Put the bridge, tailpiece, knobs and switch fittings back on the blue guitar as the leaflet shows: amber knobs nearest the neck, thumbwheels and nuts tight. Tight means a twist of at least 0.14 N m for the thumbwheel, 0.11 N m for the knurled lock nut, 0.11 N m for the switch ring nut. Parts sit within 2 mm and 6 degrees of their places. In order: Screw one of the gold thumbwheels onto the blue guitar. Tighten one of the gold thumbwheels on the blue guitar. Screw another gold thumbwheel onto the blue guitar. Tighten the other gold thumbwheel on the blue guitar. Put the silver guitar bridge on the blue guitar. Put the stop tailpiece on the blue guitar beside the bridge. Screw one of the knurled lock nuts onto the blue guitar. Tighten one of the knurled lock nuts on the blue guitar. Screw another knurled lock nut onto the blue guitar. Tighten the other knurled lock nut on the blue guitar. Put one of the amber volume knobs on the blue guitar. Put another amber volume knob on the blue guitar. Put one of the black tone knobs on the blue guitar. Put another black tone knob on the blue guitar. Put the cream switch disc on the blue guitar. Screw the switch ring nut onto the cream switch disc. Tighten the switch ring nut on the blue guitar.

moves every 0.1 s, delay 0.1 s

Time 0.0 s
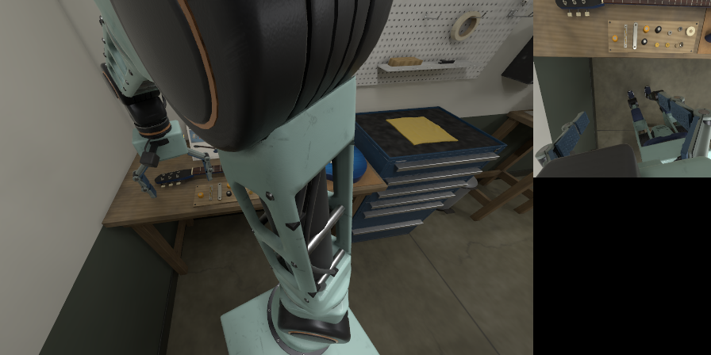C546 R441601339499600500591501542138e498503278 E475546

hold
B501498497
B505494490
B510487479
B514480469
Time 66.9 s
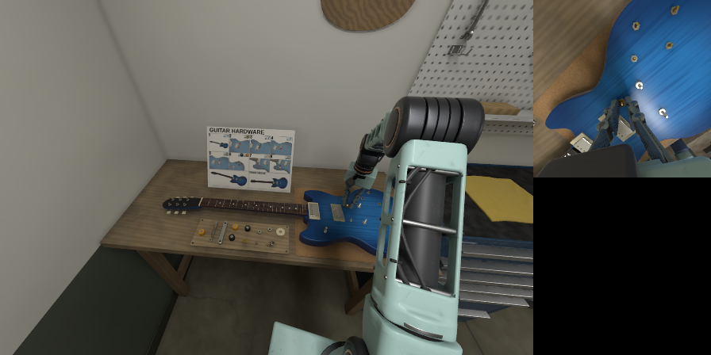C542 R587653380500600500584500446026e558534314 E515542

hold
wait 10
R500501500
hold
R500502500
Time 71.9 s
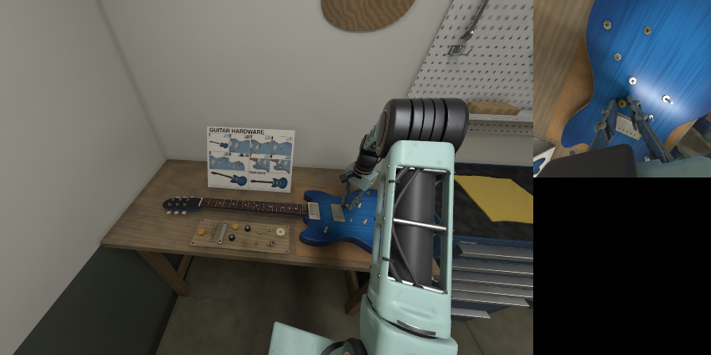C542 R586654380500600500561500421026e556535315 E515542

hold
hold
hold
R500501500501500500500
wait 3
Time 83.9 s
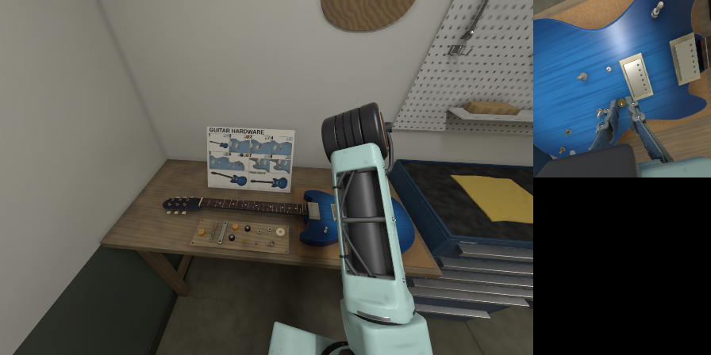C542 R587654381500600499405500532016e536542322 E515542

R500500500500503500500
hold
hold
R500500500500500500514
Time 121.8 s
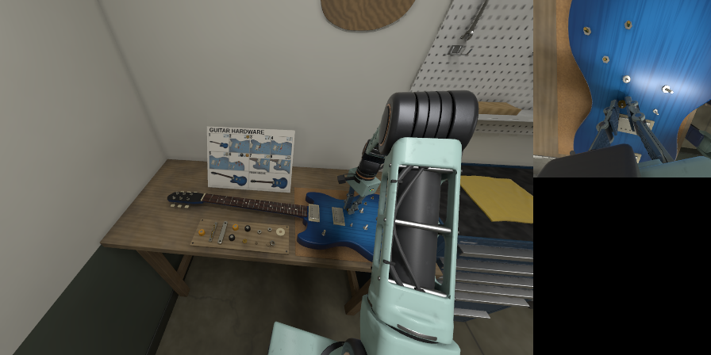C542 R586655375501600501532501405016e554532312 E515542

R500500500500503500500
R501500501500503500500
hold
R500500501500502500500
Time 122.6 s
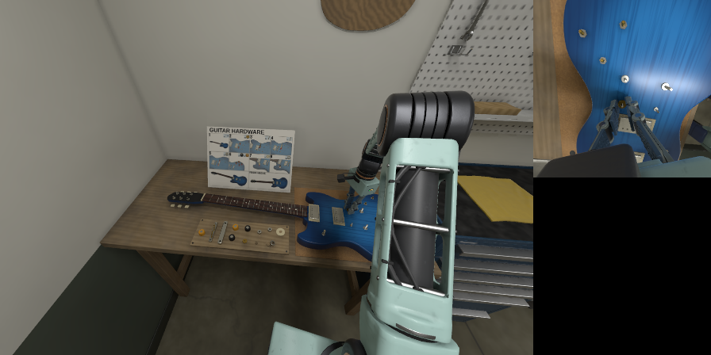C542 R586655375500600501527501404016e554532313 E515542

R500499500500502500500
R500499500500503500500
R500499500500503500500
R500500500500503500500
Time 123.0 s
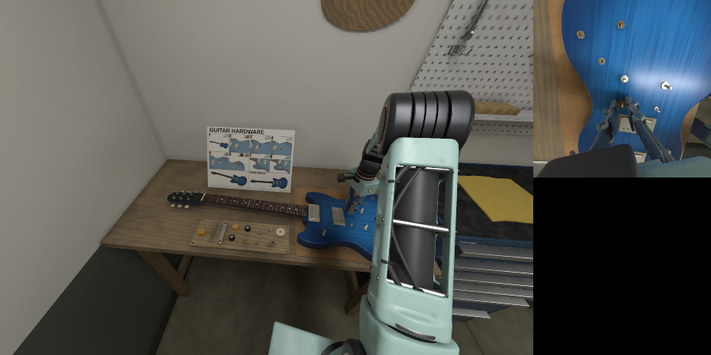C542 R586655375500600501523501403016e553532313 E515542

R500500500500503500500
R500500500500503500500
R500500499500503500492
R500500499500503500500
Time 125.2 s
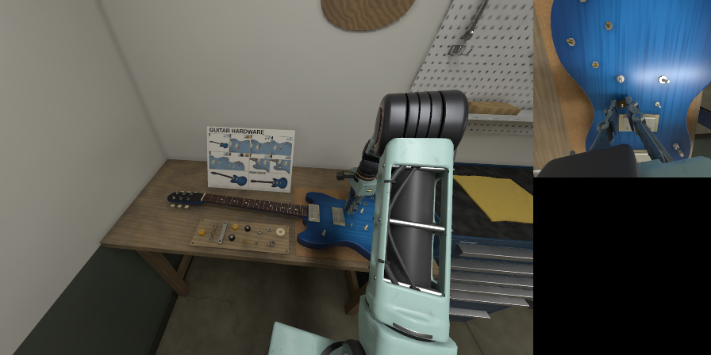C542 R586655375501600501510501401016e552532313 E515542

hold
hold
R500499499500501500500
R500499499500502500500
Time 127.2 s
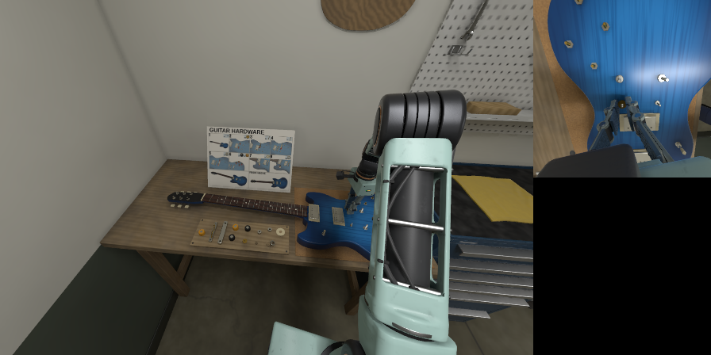C542 R586655375501600501506501400016e552532313 E515542

R500500500500503500500
R500500500500503500500
R500500500500503500500
R500500500500503500500
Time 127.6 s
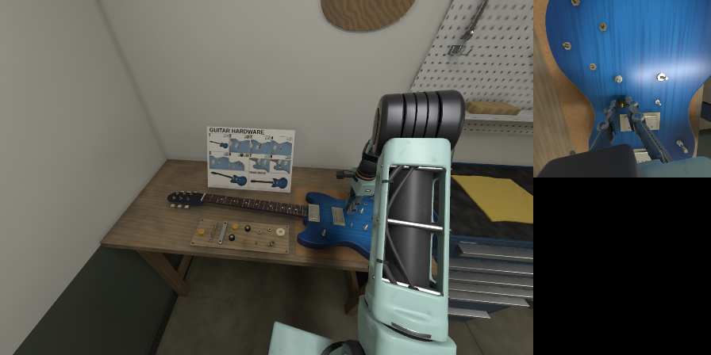C542 R587655375501600501503501400016e552532314 E515542

R500500500500503500500
hold
hold
hold
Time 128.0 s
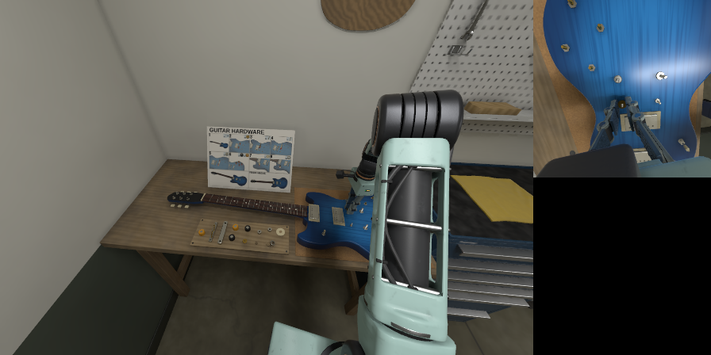C542 R587655375501600501500501400016e552532314 E515542

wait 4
R500501500500501500500
R500501500500502500500
R500501500500503500500
R500500500500504500500
hold
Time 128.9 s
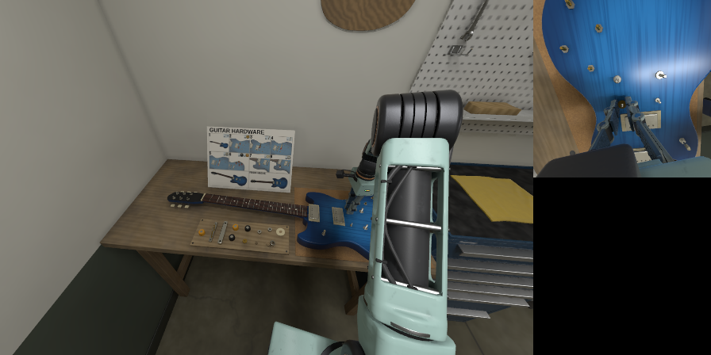C542 R587655375501600501497501400016e551532314 E515542

R500500500500503500500
hold
hold
R500500499500501500514
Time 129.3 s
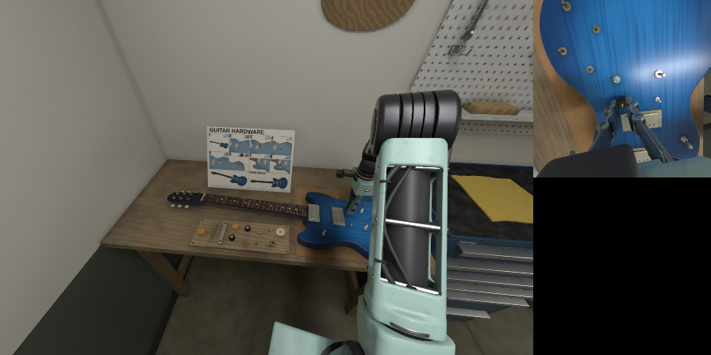C542 R587655375501600501495501400016e551532314 E515542

R500500499500501500508
hold
hold
R500500500
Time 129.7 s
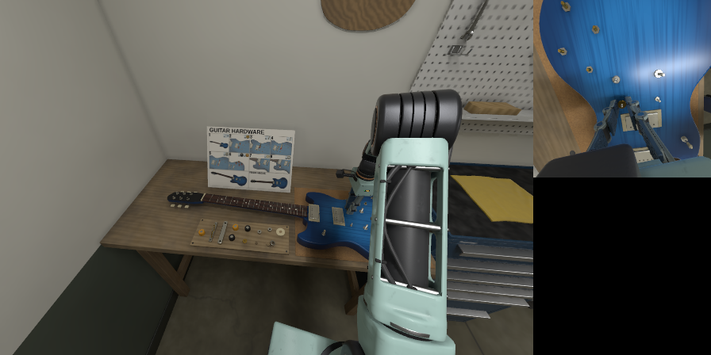C542 R587655375501600501494501400023e551532314 E515542

R499497500
R499493500
R500488500
R501487500
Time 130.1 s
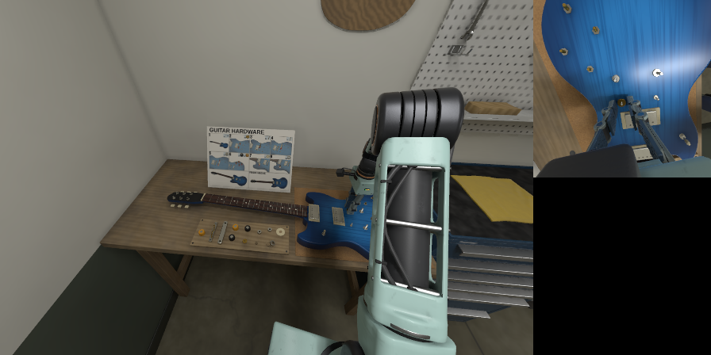C542 R586652375501600501494501400024e551531312 E515542

R501492500
hold
hold
R501490500500499500500
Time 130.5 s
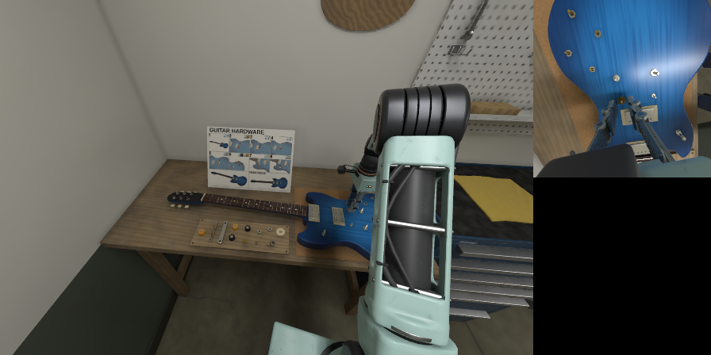C542 R586650374501600501494501400024e550530312 E515542

R500481500500498500500
R495479499500495500500
R488483497500493500500
R482488495500491500500
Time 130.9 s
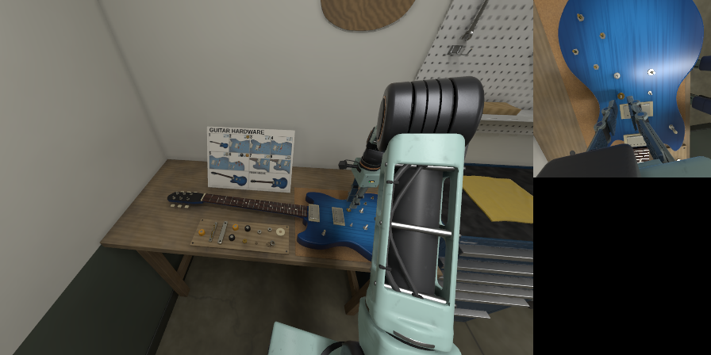C542 R584642374501600501501501400024e549526307 E515542

R478493492500490500500
R474497492499490500500
R472498492499490500500
R471499492500489500500
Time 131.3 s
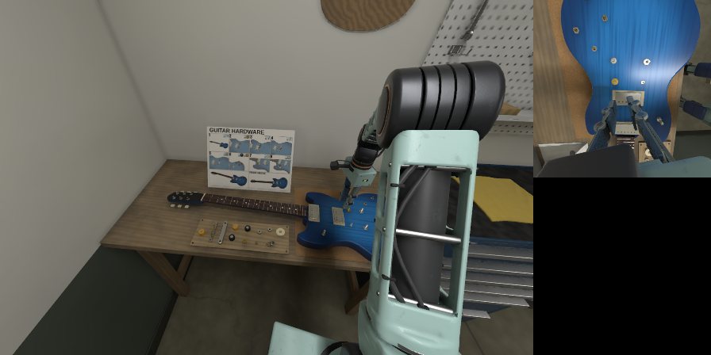C542 R573640371501600501516501401024e545521303 E515542

R471499491500489500500
R468500490500489500500
R465501489500488500500
R464500489499486500500
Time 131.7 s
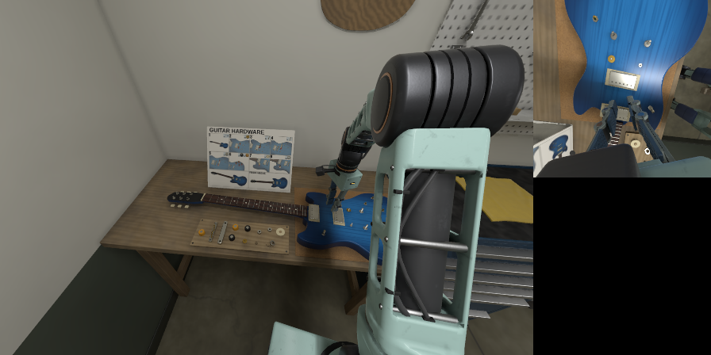C542 R559640366501600502533501406024e540517298 E515542

R465500490499486501500
R463500489499486501500
R463499488500486500500
R461498489500485500500
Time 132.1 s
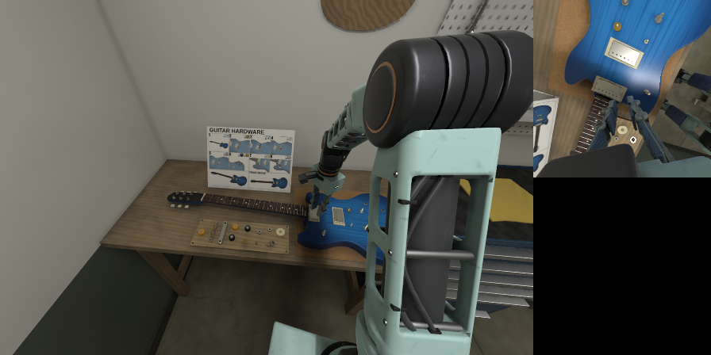C542 R543640361500600501553501415024e535515293 E515542

R461499490500485500500
R460500489499485501500
R459500488499485501500
R459500488500485500500
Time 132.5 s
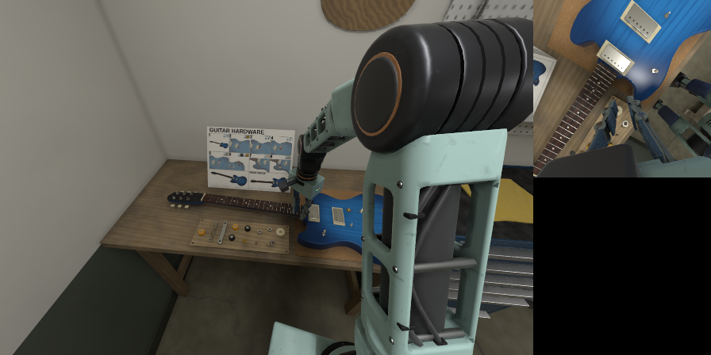C542 R526640357500600501571501429024e531513290 E515542

R459501490500485500500
R461501490500485500500
R463501490500485501500
R464500490500486501500
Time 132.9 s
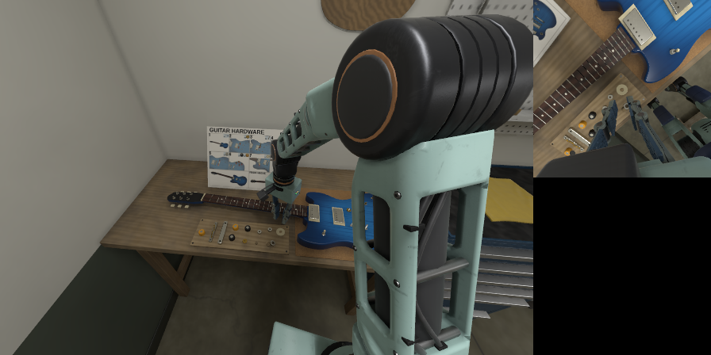C542 R509640352500600501585501447024e526512288 E515542

R464499491500486500500
R465501491499487500500
R466503490499487500500
R470504491500488501500
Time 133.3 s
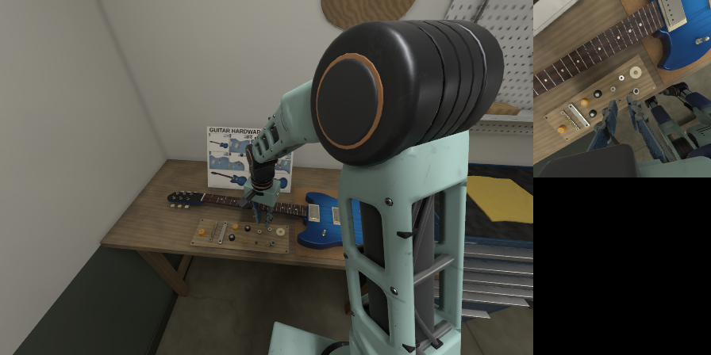C542 R493640348500600501594500465024e522513288 E515542

R472505491500489501500
R474509491500489500500
R477514492500489500500
R483518495500490501500
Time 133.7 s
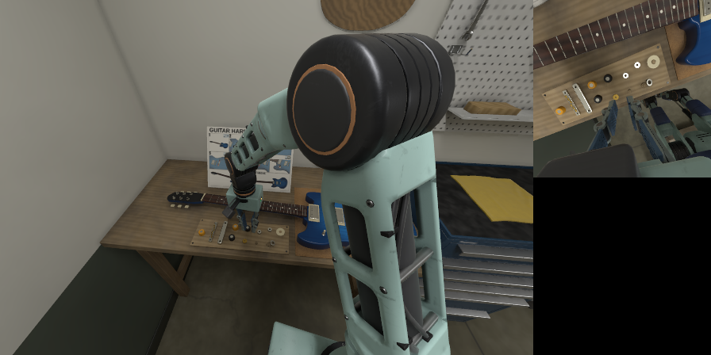C542 R482644344500600501598500482024e517515289 E515542

R490521498500492501500
R495524500
R498524501
R500524500
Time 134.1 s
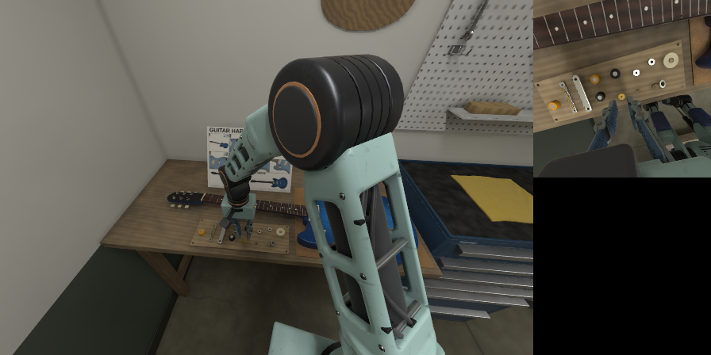C542 R479654344499600500599501489024e513520295 E515542

R500523500
R500514500
hold
hold
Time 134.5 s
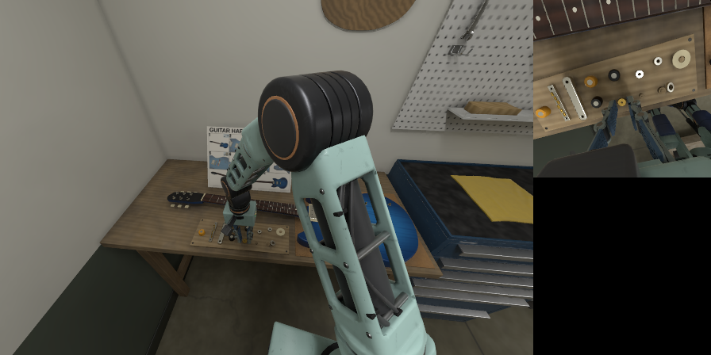C542 R479661344499600500599501489024e512523298 E515542

hold
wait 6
R500502500
R499505500
R499506501
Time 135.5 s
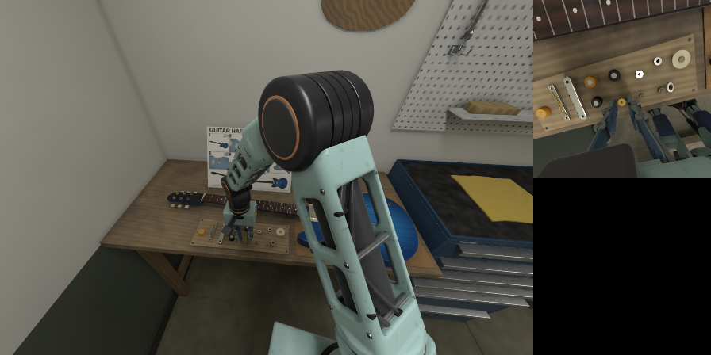C542 R479661344499600501599501489024e511523299 E515542

R500506501
hold
R500501500
R499500500500499500488
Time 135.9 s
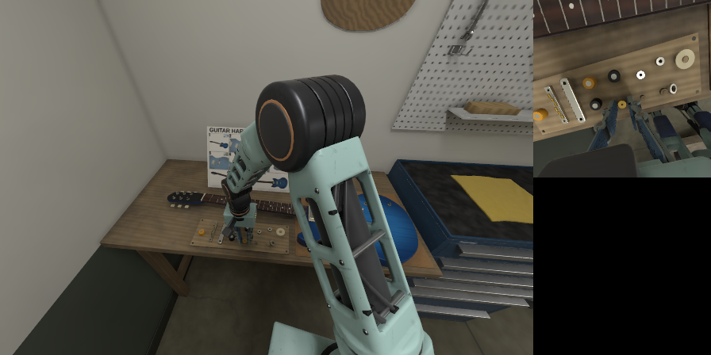C542 R479663344499600500599501489024e511524299 E515542

hold
R500500500
hold
hold
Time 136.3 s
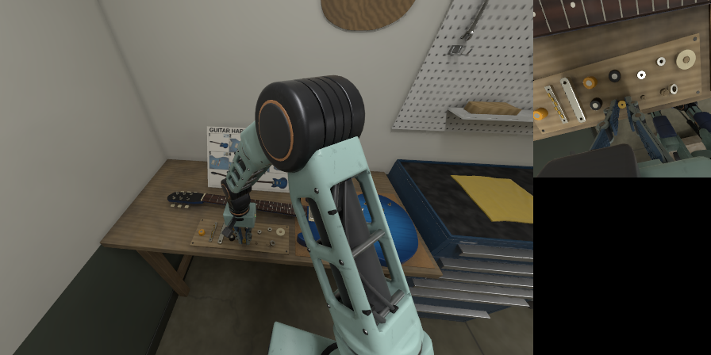C542 R479663344499600500599501490016e511524300 E515542

R500500500500500500494
hold
hold
R500497500
R500495500
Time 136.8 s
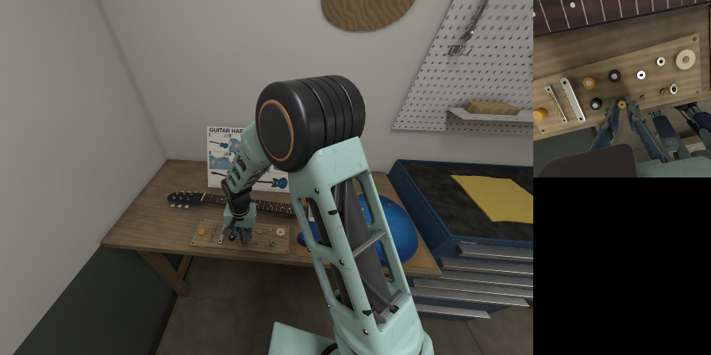C542 R479663344499600500599501490016e511524299 E515542

R500493500
R500491500
R500484499
R500477499
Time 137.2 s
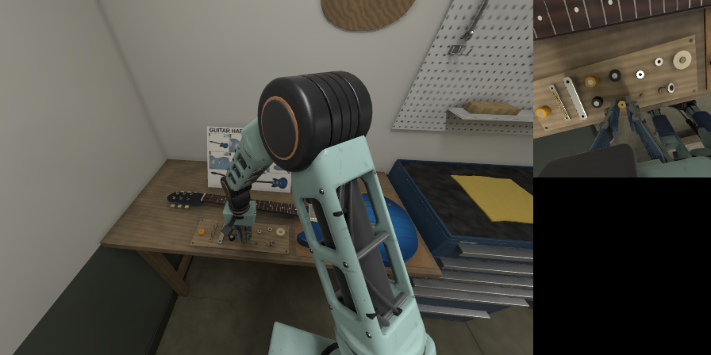C542 R479659344499600500599501490016e512522297 E515542

R500474499
R500473500500501500500
R507474502500502500500
R516477503500502499500
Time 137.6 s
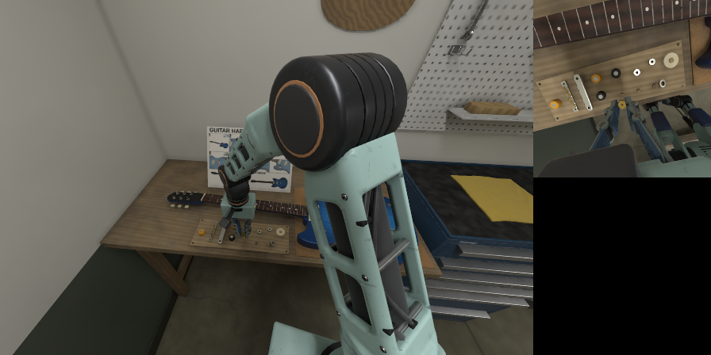C542 R479648344499600501599501489016e516516291 E515542

R525483503499503499500
R530487503499503500500
R534492504500503500500
R537495505500503500500
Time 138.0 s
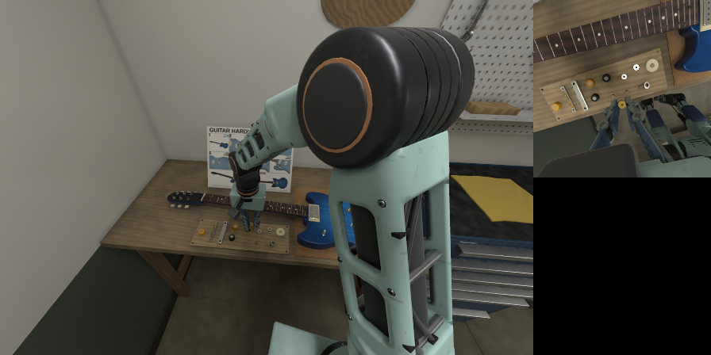C542 R490641345499600501599501485016e523513286 E515542

R541498505500503500500
R544499506500504500500
R545499505500504499500
R545499505500504499500
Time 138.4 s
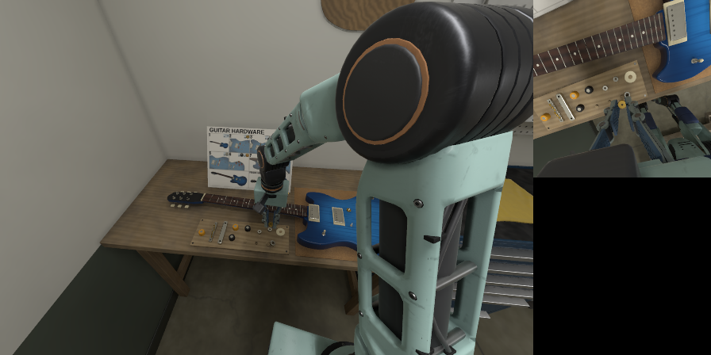C542 R508640347499600501598501480016e530511285 E515542

R546500505500504499500
R546501506500504499500
R546500507500504500500
R546500507500503500500
